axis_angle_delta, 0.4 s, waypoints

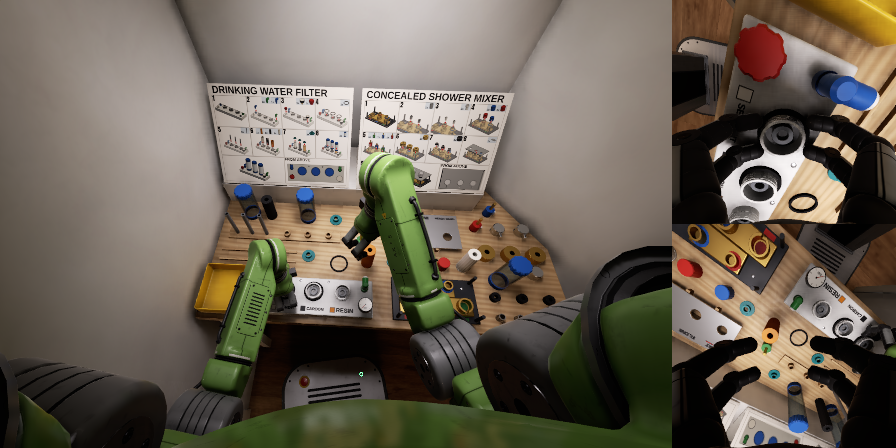R 402 -131 219, 1 0 -100, -46 89 0, 53, tips 19 -34 134, 18 34 133, -18 34 133, -18 -35 134. L 370 112 29, 3 0 -100, 98 18 3, 42, tips 18 29 130, 18 -29 130, -18 -29 131, -18 29 131. Base. Camera 98 -8 842, 51 -6 -86, -12 -99 0

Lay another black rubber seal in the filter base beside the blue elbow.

right position: 0.0 0.0 0.0; gripper: 5.3; thumb: 0.0 0.0 0.0; index: 0.0 0.0 0.0; middle: 0.0 0.0 0.0; ring: 0.0 0.0 0.0
left position: 0.0 0.0 -0.1; gripper: 4.8; thumb: 0.0 0.3 0.0; index: 0.0 -0.3 0.1; middle: 0.0 -0.3 0.1; ring: 0.0 0.3 0.0
base: 0.0 0.0 0.0
